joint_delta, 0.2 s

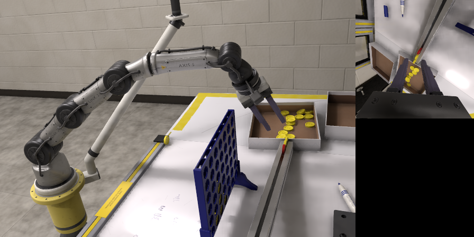R joints -56 50 2 37 13 65 -102, 346 607 150, 7 47 -88, -39 -80 -46, 33. Camera 1045 93 626, -84 29 -45, 39 91 -14

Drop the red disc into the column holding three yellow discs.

R502575469427505556585497
